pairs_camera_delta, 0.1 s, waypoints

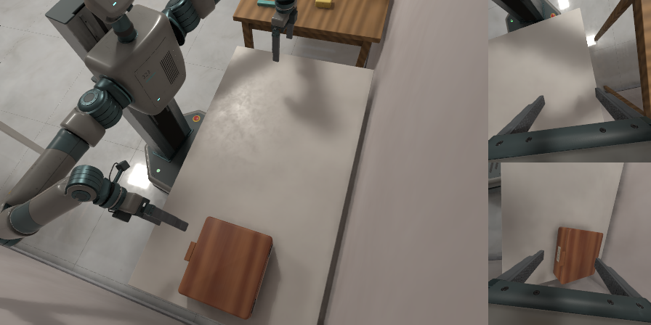R -216 176 873, 63 49 61, 71 -3 -71, 128. L 154 -461 1197, 8 47 88, 44 -81 40, 128. Base. Camera 1042, -11 -41 -90

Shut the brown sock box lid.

done
